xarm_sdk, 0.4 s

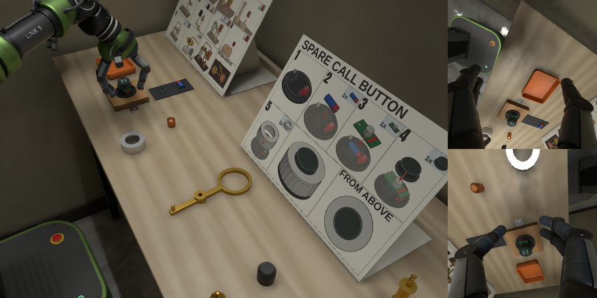R 452 -53 97, 0 0 -100, -97 25 0, 54, tips 0 -36 145, 12 36 147, -12 36 146. L 417 249 118, 0 0 -100, 94 34 0, 126, tips 0 75 145, 12 -74 147, -12 -74 147. Base. Camera 202 -907 683, 39 62 -68, 84 -54 0
right.set_servo_cartesian([452.5, -52.5, 96.8, -180.0, -0.3, -104.7])
right.set_gripper_position(367)
right.move_thumb(0.0, -35.7, 145.3)
right.move_index(11.5, 35.8, 146.5)
right.move_middle(-11.5, 35.9, 146.4)
left.set_servo_cartesian([417.2, 249.0, 117.8, -180.0, -0.2, 110.0])
left.set_gripper_position(850)
left.move_thumb(0.0, 75.2, 145.4)
left.move_index(11.5, -74.1, 146.5)
left.move_middle(-11.5, -74.1, 146.5)
base.move(0.0, 0.0, 0.0)

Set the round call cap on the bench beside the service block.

right.set_servo_cartesian([472.9, 16.8, 86.8, -180.0, 0.5, -95.5])
right.set_gripper_position(322)
right.move_thumb(0.0, -32.3, 145.1)
right.move_index(11.5, 33.2, 146.5)
right.move_middle(-11.5, 33.2, 146.4)
left.set_servo_cartesian([417.1, 249.3, 117.8, -179.9, -0.1, 110.0])
base.move(0.1, 0.0, 0.0)
